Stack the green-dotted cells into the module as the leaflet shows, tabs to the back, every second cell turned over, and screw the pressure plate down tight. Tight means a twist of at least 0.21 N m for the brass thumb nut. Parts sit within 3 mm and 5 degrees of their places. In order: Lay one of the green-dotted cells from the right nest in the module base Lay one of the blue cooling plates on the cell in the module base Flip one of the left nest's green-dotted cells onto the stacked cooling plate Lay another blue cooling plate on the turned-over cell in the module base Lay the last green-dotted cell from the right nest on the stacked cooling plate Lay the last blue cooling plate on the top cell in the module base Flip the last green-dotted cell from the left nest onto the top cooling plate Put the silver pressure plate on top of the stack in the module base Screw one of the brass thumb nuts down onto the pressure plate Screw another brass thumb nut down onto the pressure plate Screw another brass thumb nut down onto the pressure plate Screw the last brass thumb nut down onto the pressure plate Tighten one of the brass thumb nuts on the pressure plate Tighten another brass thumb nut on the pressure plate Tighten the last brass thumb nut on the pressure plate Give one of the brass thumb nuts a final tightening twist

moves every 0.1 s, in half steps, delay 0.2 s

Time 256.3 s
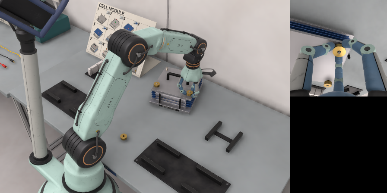C541 R544724511500600500437500422025t500481646i520505647m482511646e481631460

Rt500491500i507507500m492505500
Rt500490499i506508500m493504500
Rt500494500i503507500m495502500
Ri500505500
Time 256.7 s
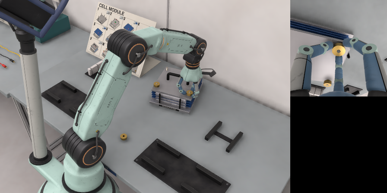C541 R543724511500600500437500422037t500474647i526508647m477514646e481631459

R500492500500496500500
R498478500502490498500
R493456497503474495500i499501500
R487434494503448493500
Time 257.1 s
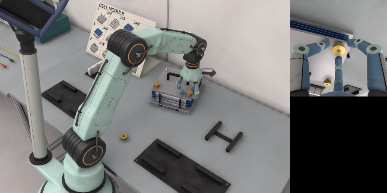C541 R543722511500600500439500421044t500470647i527514647m474515646e480630459

R474426486503426491500
R456432474501410492500
R438450463497402496500
R425472457494400501500
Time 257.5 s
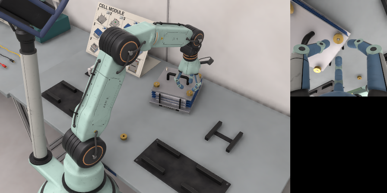C541 R540710510504600503471504404044t500470647i526515647m474515646e473625454

R420486453492400503500
R422496455490406503500
R434500463493424505500
R456500476495450505500
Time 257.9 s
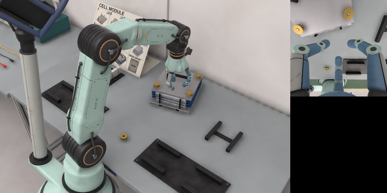C541 R525703501503600503544502410044t500470647i526515647m474515646e460617443

R478500487497472505500
R493502495498490502500
hold
R500500500
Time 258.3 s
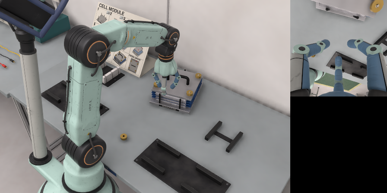C541 R514703495500600500577500436044t500470647i526515647m474515646e454615438

hold
B495501500
B483503500
B468506501
B458508501
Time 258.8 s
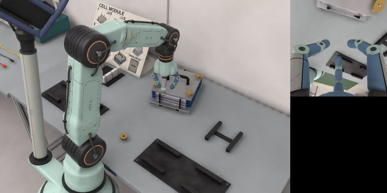C541 R513703494500600500577500437044t500470647i526515647m474515646e451615436

B456508501
B463506500
B479504500
hold
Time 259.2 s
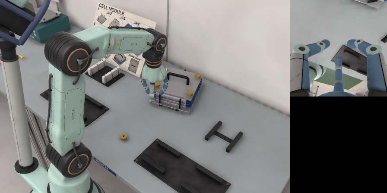C541 R498703482500600500577500437044t500470647i526515647m474515646e437615424

hold
hold
hold
hold
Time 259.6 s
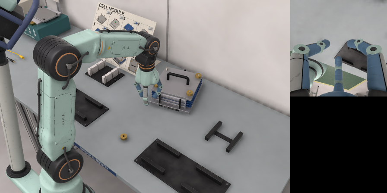C541 R496703481500600500577500437044t500470647i526515647m474515646e436615423

hold
hold
R476500485502478498500
R449500471505452493500
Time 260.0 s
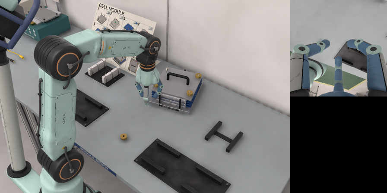C541 R496703481500600500577500437044t500470647i526515647m474515646e436615424

R429502458506432489500
R420506451506420487500
R422522453504414489500
R427542458501410492500
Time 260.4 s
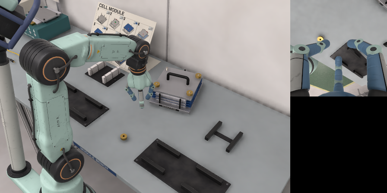C541 R485703474506600505596496472044t500470647i526515647m474515646e422612409

R445566468493412497500
R462584477488414502500
R478590487486420504500
R485582494487430506500
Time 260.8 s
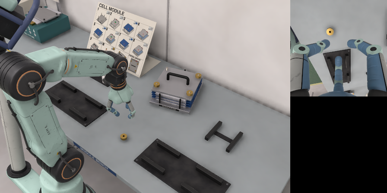C541 R471715466506600508592491538044t500470647i526515647m474515646e418612403

R489562496491448505500
R495538497495468505500
R498518498496484503500
hold
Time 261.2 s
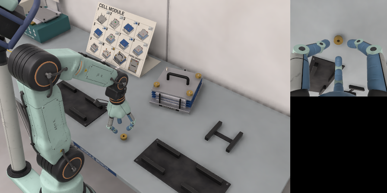C541 R467730464500600501566499575044t500470647i526515647m474515646e426612412

hold
hold
hold
hold
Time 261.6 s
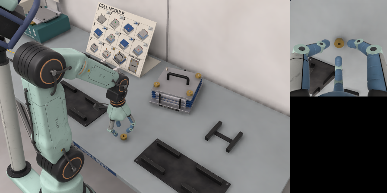C541 R467732464500600500563500578044t500470647i526515647m474515646e427612413

R502500502
hold
R502500500
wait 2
R504514499500502500500
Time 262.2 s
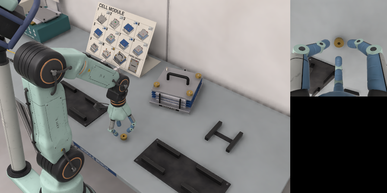C541 R468732464500600500563500578044t500470647i526515647m474515646e427612413

R508528499
R508534501500502500500
R506534499
R504534499500502500500
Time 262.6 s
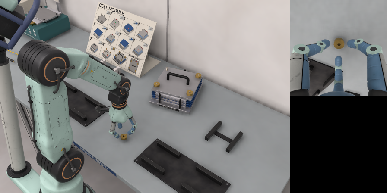C541 R469737464500600500564501577044t500470647i526515647m474515646e430613417

R502528500
R500518500
R500512498
R500506500
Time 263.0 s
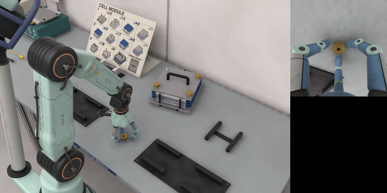C541 R469742464499600499564501577044t500470647i526515647m474515646e433614421

hold
hold
Rt500505500i496497500m504498500
hold
Rt500505500i495497500
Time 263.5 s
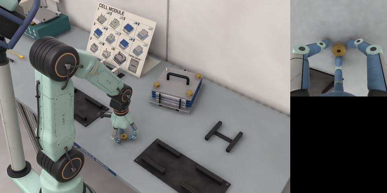C541 R469743464500600500564501577043t500471647i525515647m475515646e434614422

Rt500505500i495497500m504498500
Rt500505500i495497500m504498500
Rt500505500i495497500m504498500
Rt500505500i495497500m504498500
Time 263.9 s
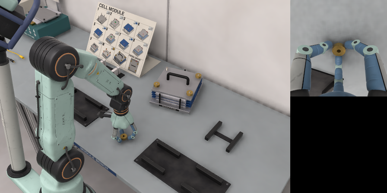C541 R469743464500600500564501577031t500477647i520511647m479512646e434614422

Rt500500499i500500499m504498501
Rt500503499i496498498m502498499
Rt500507497i491495495m507496496
Rt500508497i489494495m509495495
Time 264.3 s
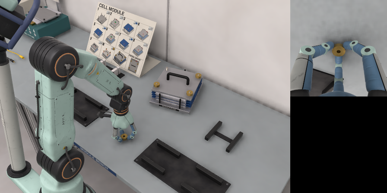C541 R469743464500600500564500577026t500479647i518510647m482511647e434614422

hold
hold
hold
R500484500t500507497m509495496
R500466498
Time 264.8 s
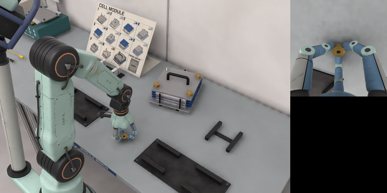C541 R469743464500600500564501577024t500481646i517509646m482511646e434614422

R500454498m510494495
R500450500t500508497i489494495
R500460500t500509496i488493494m512493494
R500476500500500500500t500510496i487493494
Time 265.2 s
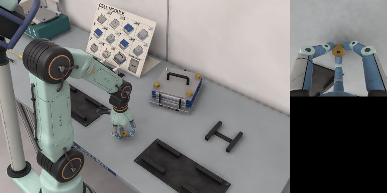C541 R469736464500600500564500577024t500481646i517509646m482511646e428613415

R502488502m513493494
hold
R500500500
hold
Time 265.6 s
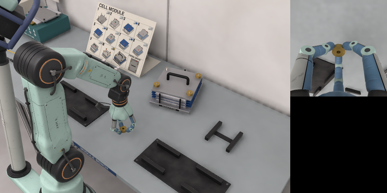C541 R469731464500600500564500577023t500481646i516509646m482510646e427612413

hold
hold
R500468502503478495500
R503434508509456491500
R504412516510438486500
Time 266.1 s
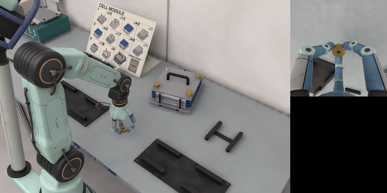C541 R470728464501600501559498581023t500481646i516509646m482511646e425612411

R510402529508424487500
R520412552502416490500
R529432574495412493500
R539460595490410500500
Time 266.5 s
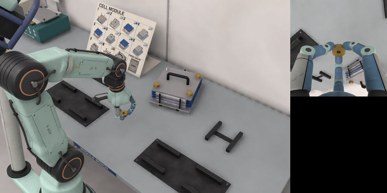C541 R472708471508599510507490599023t500481646i516509646m482511646e418612402

R545480611486410502500
R543494611486416504500
R537500598488426504500
R527502571494446503500
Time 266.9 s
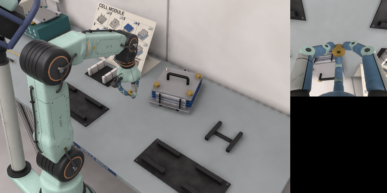C541 R481702494502600503444498583023t500481646i516509646m482511646e434614422

R514502542498468500500
R507500517500486500500
hold
R500500500502500500500
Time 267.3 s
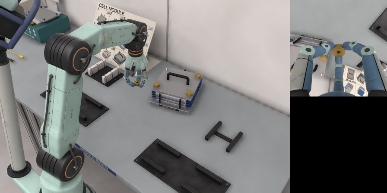C541 R485702504500600499423500563023t500481646i516509646m482511646e441618433

hold
B502500500
B510500500
B525499500
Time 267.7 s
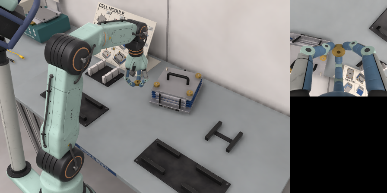C541 R485702504500600500422500563023t500481646i516509646m482511646e441618433

B539499500
B545499500
B542499500
B530499500
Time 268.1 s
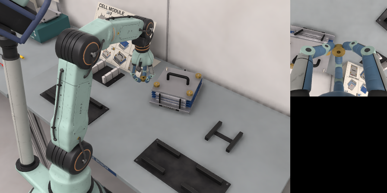C541 R495702516500600500423500563023t500481646i516509646m482511646e450617444

Ri487494494m513492493 B513500500
hold
hold
hold
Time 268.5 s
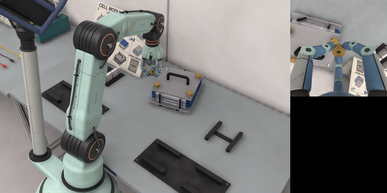C541 R501702522500600500423500563023t500481646i516509646m482511646e456618450

hold
hold
hold
R510500529502472500500
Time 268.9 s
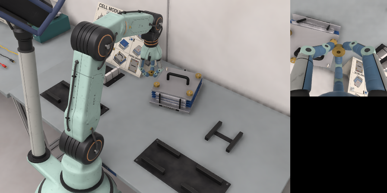C541 R500702521500600500423500563023t500481646i516509646m482511646e456618449

R524500563502442498500
R533502588501420496500
R539504599503406495500
R542514607503398495500
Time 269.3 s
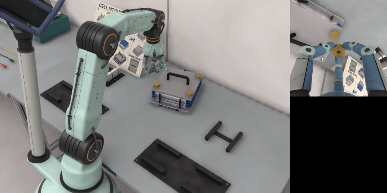C541 R505702533501600501405501530023t500481646i516509646m482511646e461622459

R540530605503398495500
R534550592500400498500
R527562569496412501500
R516554542496438501500
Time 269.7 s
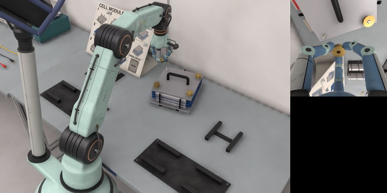C541 R513709555501600502411502455023t500481646i516509646m482511646e470637478

R509536521498462500500
R503518508500482500500
hold
hold
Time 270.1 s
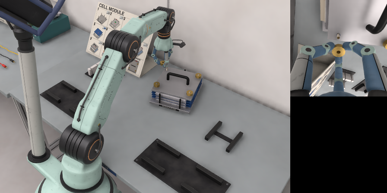C541 R516717561500600500431499428023t500481646i516509646m482511646e474645486

Ri488495495
hold
hold
hold
hold
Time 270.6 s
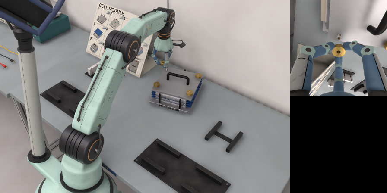C541 R516717561500600500430500428023t500481646i516510646m482511646e474645486

hold
R508500497
R515502494
R519504493
R519504495
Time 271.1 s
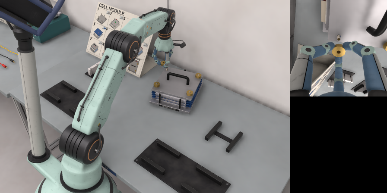C541 R517718560500600500430500428023t500481646i516510646m482511646e475645485

R514506496
R508508499
R504506499
R502506500
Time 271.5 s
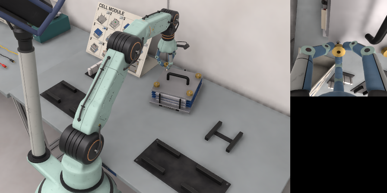C541 R520719559500600500430500428023t500481646i516510646m482511646e476646485

R500506500
R500506500
R500504500
hold
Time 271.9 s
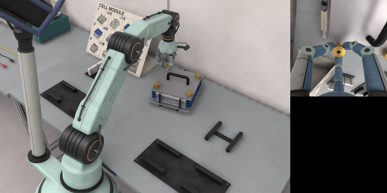C541 R521720559500600500430500428023t500481646i516510646m482511646e476647486

hold
R500508500
R500514500
R500514500m514493492
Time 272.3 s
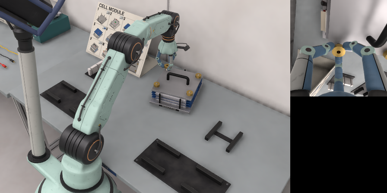C541 R521721559500600500430500428023t500481646i516510646m482511646e476647486

R500510498500506500500
R500506498500544500500
R498502498500588500500
R498502498500606500500
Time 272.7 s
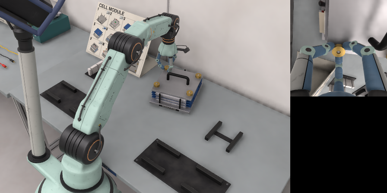C541 R521723559500600500421500439023t500481646i517509646m482511645e476647486

R498502500500610500500
R498502500500608500500
R498502500500610500500
R498502500500608500500i487496494m513491493
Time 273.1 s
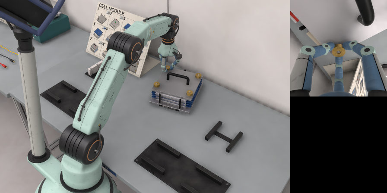C541 R520723559500600500401500517023t500481646i517509646m483511645e476647486

R498502500500610500500
R498502500500610502500
R500502502500608502500
R500502502500610500500
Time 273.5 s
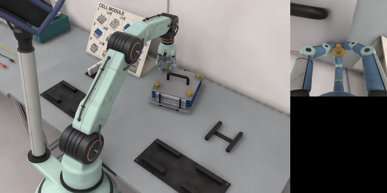C541 R520723559500600500446500584023t500481646i516509646m482511645e476647486

R498502502500610500500
R500502502500608500500
R500502502500610500500
R500502502500608500500
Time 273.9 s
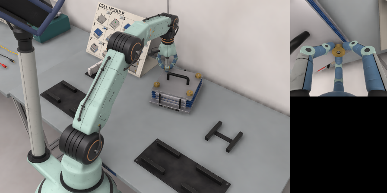C541 R520723560500600500526500596023t500481646i516509646m482511645e476647486

R502502502500610500500
R502502500500610500500
R502502500500610500500
R502502500500610500500
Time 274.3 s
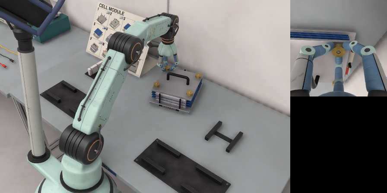C541 R520723560500600500589500546023t500481646i516509646m482511645e476647486

R502500500500608498500
R502500500500608498500
R502502500500608500500
R502500498500610500500i487497495
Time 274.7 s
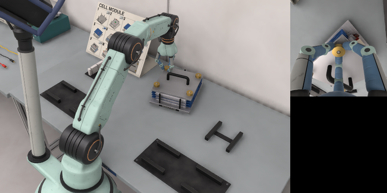C541 R520723560500600500594500465023t500481646i517509646m482511645e476647486

R502500498500610500500
R502500498500610500500
R502500498500608500500
R502500498500610500500
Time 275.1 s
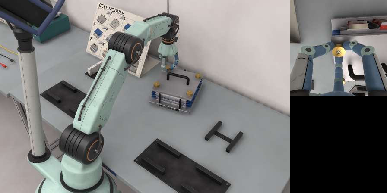C541 R521724560500600500537500407023t500481646i516509646m482511645e477647486

R500500498500602500500m512491494
R500500498500562500500
hold
hold
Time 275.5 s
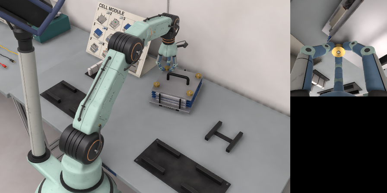C541 R521724560500600501470500405023t500481646i516509646m482510646e477647486

R500500500498500500500
Rm514492493
R500500498500500500500
hold
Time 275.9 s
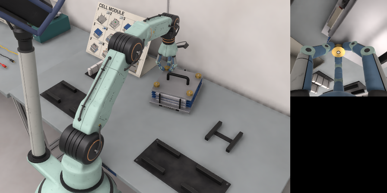C541 R521724560500600500468500405023t500481646i516510646m481510646e477648486

hold
R498500500500496500500t500507497i491497496m511494495
R498500498500486500500t500502499i497499499m504498499
R498500498500450500500t500499500i501500500m499501500
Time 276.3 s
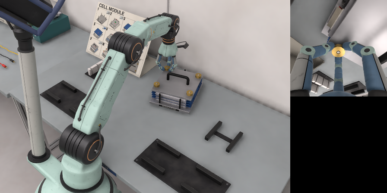C541 R521724560500600500470500405023t500481646i516510646m481510646e477647486

R498502500500412500500t500497500i503502500m497502500
R498502500500394500500t500496500i504503500m496503500
R498500500500392500500t500492500i508505500m493505501
R500498500500390500500m496503501
